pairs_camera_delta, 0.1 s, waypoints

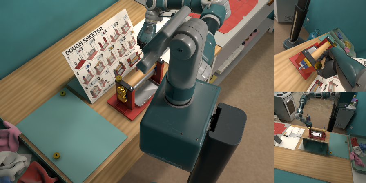R 57 -196 1436, 0 60 80, -35 75 -57, 11, tips 8 28 124, 21 64 125, 6 45 70, -10 42 62, -22 41 56. Base. Camera 1220, 0 -60 -80

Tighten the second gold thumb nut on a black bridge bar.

position x=+1 y=-1 z=+0 rotation rx=+0.1 ry=+0.0 rz=+0.0 grip=-10 thumb thumb_x=+8 thumb_y=+4 thumb_z=-1 index index_x=-5 index_y=-4 index_z=-2 middle middle_x=+0 middle_y=+0 middle_z=-1 ring ring_x=+0 ring_y=+0 ring_z=-1 little little_x=+0 little_y=+0 little_z=-1 | base forward=+0 left=+0 turn_left=+0.0
